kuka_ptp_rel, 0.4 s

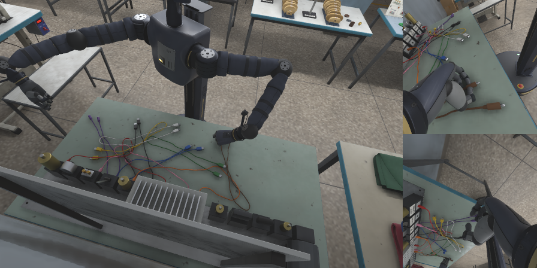R joints 87 29 -83 28 -64 99 -103, 656 -243 154, -24 91 -34, 9 -33 -94, 10, tips 18 29 107, 18 65 108, 6 43 74, -10 41 66, -22 40 59. L joints 84 128 -117 119 122 -62 -78, 156 425 3, -21 -15 -97, -59 81 1, 0, tips 17 -35 106, 19 -55 108, 7 -45 62, -10 -43 56, -22 -42 51. Torso joints 651. Base. Camera 683 678 862, -46 -34 -82, -65 76 5

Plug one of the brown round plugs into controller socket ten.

L: PTP_REL {A1 0.11, A2 0.11, A3 0.10, A4 0.35, A5 0.01, A6 0.42, A7 0.20}
L: GRIP(0.0)
